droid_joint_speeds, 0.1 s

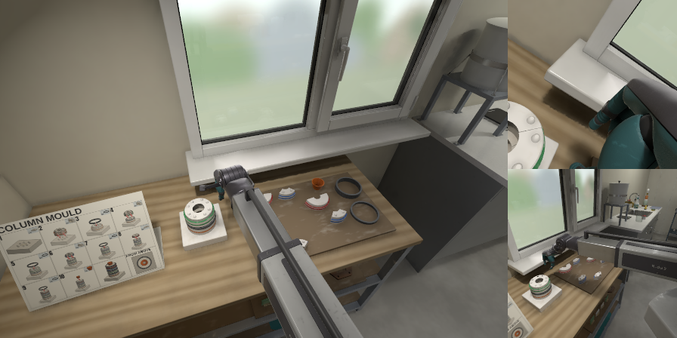R joints -47 88 159 -2 -44 12, 563 581 184, 1 15 -99, 79 61 10, 24, tips 15 17 122, 15 77 123, 6 36 87, -8 32 78, -18 32 70. Torso joints 717. Base. Camera 30 206 883, 68 29 -68, 40 -92 0

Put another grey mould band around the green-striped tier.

[0.30, -0.01, -0.068, -0.03, -0.05, -0.09, 0.74, 0.000, 0.000, 0.000, 0.000, 0.000, 0.000, 0.000, 0.000, 0.000, 0.000, 0.000, 0.000, 0.000, 0.000, 0.000, 0.000, 0.000, 0.000, 0.00]
